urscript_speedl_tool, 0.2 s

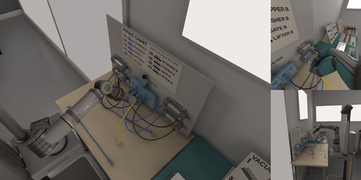R 2 752 594, 24 76 61, 80 20 -57, 8, tips 13 29 104, 19 50 105, 4 50 104. Base. Camera 1058, 0 75 66, 100 -1 0

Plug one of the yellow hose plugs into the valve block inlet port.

speedl(in_tool([0.016, 0.013, 0.114, 0.04, -0.12, 0.09]), a=5)
rq_move(255)
set_thumb([0.000, 0.000, 0.000])
set_index([0.000, 0.000, 0.000])
set_middle([0.000, 0.000, 0.000])
set_base([0.000, 0.000, 0.00])
